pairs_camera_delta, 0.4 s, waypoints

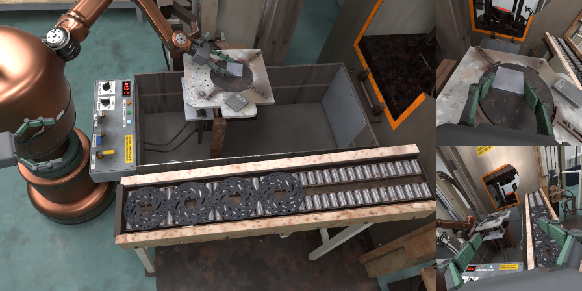R -510 -16 1055, 90 -20 39, 34 87 -36, 138. L 50 -367 1547, 84 32 43, -7 86 -51, 77. Camera 2081, 8 -50 -86

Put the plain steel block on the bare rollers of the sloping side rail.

R: position x=+0 y=+0 z=+0 | L: position x=+13 y=-8 z=-54 rotation rx=+0.3 ry=+0.7 rz=+0.2 grip=-14
